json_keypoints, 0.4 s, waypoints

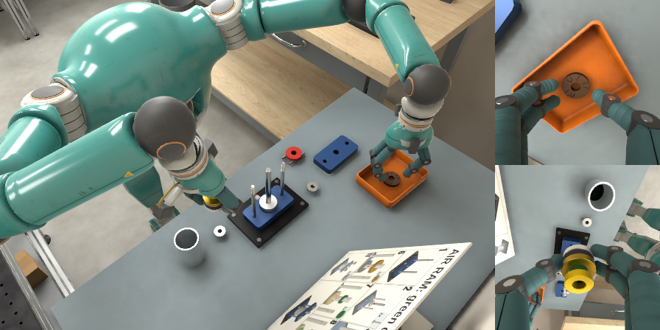R 483 -122 187, -6 23 -97, -97 -26 0, 30, tips 0 -24 145, 12 23 146, -12 23 146. L 613 265 37, 5 -5 -100, 69 72 0, 40, tips 0 27 146, 12 -31 146, -12 -29 147. Base. Camera 807 -303 749, -48 38 -79, 66 75 -4
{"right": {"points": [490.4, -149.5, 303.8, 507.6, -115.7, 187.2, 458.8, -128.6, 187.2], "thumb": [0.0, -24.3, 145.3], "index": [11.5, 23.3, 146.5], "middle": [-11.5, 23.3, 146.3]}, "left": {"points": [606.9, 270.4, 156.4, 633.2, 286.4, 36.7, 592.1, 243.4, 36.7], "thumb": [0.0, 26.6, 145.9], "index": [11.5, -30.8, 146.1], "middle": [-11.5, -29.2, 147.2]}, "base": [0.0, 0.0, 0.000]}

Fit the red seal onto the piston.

{"right": {"points": [490.2, -149.6, 304.3, 500.2, -117.7, 187.7, 465.8, -126.8, 187.7], "thumb": [0.0, -17.9, 143.3], "index": [11.5, 18.3, 145.1], "middle": [-11.5, 18.4, 145.0]}, "left": {"points": [573.9, 256.0, 214.4, 606.7, 267.2, 94.7, 554.4, 225.2, 95.2], "thumb": [0.0, 32.3, 144.9], "index": [11.5, -31.8, 146.1], "middle": [-11.5, -32.0, 146.2]}, "base": [-0.1, -0.2, -0.001]}
